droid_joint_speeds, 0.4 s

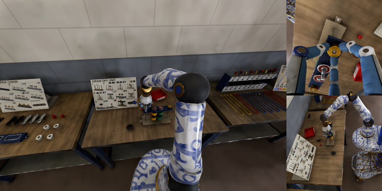R joints 9 25 26 103 -13 56 27, 499 89 1037, -1 0 -100, 100 -8 -1, 22, tips 0 -19 145, 17 10 145, -17 10 145. Torso joints 591. Base. Camera 23 144 1621, 73 -6 -68, -8 -100 0

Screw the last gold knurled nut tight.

[-0.28, -0.04, -0.36, 0.00, 0.20, -0.03, 1.79, 0.95, 0.000, 0.000, 0.000, 0.000, 0.000, 0.000, 0.000, 0.000, 0.000, 0.001, 0.000, 0.000, 0.000]
